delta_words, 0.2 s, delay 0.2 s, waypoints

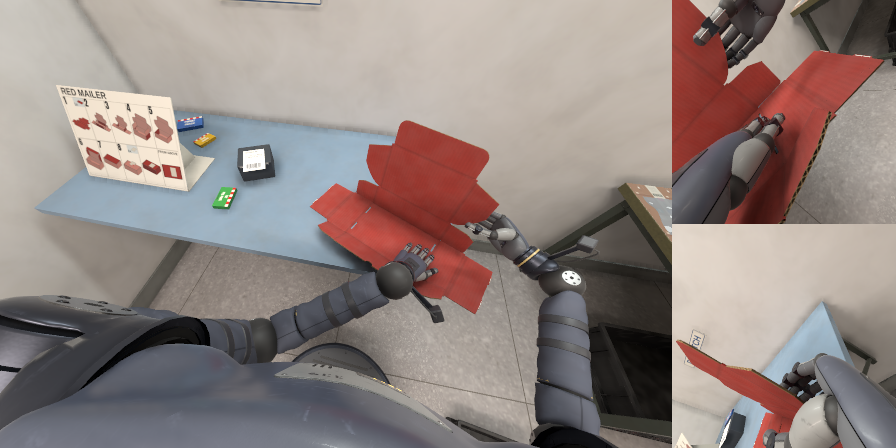R 347 463 344, -93 -6 35, 34 16 93, 44, tips 15 17 124, 21 76 126, 4 77 125, -13 77 121, -27 79 109. L 205 623 245, 0 100 9, -73 7 -68, 30, tips 55 -104 74, 27 -143 96, 4 -153 102, -18 -145 97, -40 -123 85. Base. Camera 1406, 0 82 58, 100 0 0

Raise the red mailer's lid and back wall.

R right 3 down 1 away 4 tipaway 0 close 1t500500500i500499500m500500500r500500500l500500500 L left 3 down 11 near 2 tipnear 3 ccw 1 tipleft 3 close 14t500500500i500500500m504519517r500500500l500500500 B500500500
